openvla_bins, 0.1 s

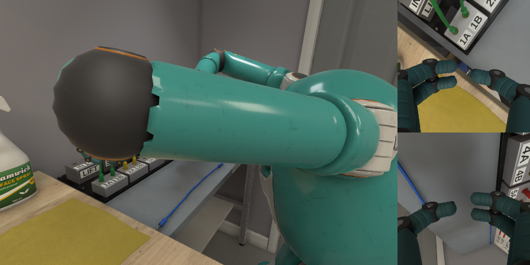R -17 54 834, -1 74 67, -75 -46 48, 17, tips 0 -18 130, 12 16 131, -12 16 131. L -245 78 587, -25 79 55, 97 21 14, 16, tips 0 17 130, 12 -16 131, -12 -16 131. Base. Camera 1262, 3 -94 -33

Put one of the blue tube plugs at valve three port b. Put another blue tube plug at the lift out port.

130 128 130 129 127 125 34 128 128 128 128 128 128 128 128 128 144 137 121 111 122 124 33 128 128 128 128 128 128 128 128 128 128 128 128
